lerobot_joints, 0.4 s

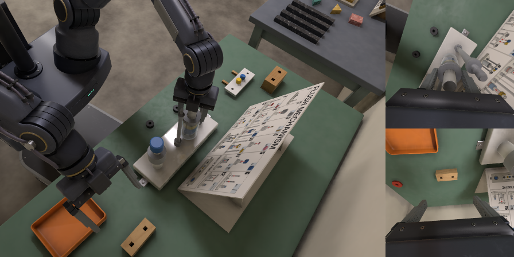R joints -31 20 -29 104 -34 29 34, 553 -228 183, 56 -8 -83, 15 99 0, 110. L joints -12 45 10 69 -27 75 -45, 564 97 139, 0 0 -100, 96 29 0, 56. Torso joints 405. Base. Camera 714 -297 758, -17 49 -86, 86 50 11
{"right_j1.pos": -31.0, "right_j2.pos": 20.2, "right_j3.pos": -29.0, "right_j4.pos": 103.9, "right_j5.pos": -33.6, "right_j6.pos": 28.7, "right_j7.pos": 34.4, "right_grip.pos": 100, "left_j1.pos": -11.5, "left_j2.pos": 45.4, "left_j3.pos": 9.6, "left_j4.pos": 69.0, "left_j5.pos": -26.8, "left_j6.pos": 74.6, "left_j7.pos": -45.3, "left_grip.pos": 51, "t1.pos": 404.9, "forward.pos": 0.0, "left.pos": 0.0, "turn_left.pos": 0.0}

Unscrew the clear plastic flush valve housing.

{"right_j1.pos": -30.9, "right_j2.pos": 20.2, "right_j3.pos": -28.9, "right_j4.pos": 103.9, "right_j5.pos": -33.6, "right_j6.pos": 28.6, "right_j7.pos": 34.3, "right_grip.pos": 100, "left_j1.pos": -14.3, "left_j2.pos": 45.2, "left_j3.pos": 4.5, "left_j4.pos": 68.9, "left_j5.pos": -23.1, "left_j6.pos": 73.7, "left_j7.pos": -22.2, "left_grip.pos": 60, "t1.pos": 404.9, "forward.pos": 0.0, "left.pos": 0.0, "turn_left.pos": 0.0}
